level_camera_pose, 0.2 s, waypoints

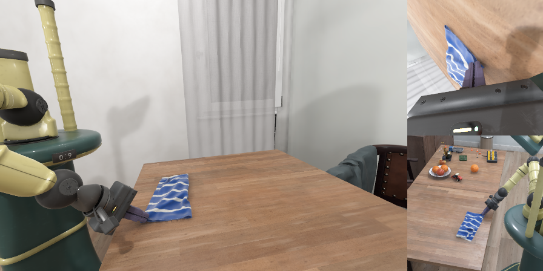R -188 318 452, 48 70 53, -46 72 -52, 2. Camera 339, -1 21 98, 100 5 0
R453580363548570553454572448002

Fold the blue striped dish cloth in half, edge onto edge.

R452579363
